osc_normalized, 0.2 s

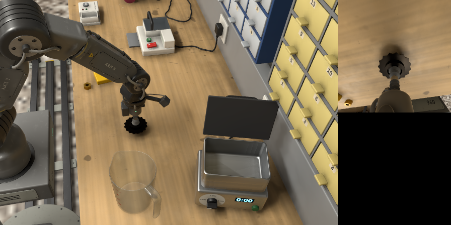R 451 60 38, 0 0 -100, 0 -100 0, 0. Camera 365 -682 929, 17 64 -75, 98 -21 4

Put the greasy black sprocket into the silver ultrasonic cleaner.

[0.092, -0.181, 0.150, 0.000, 0.000, 0.000, 1.00]
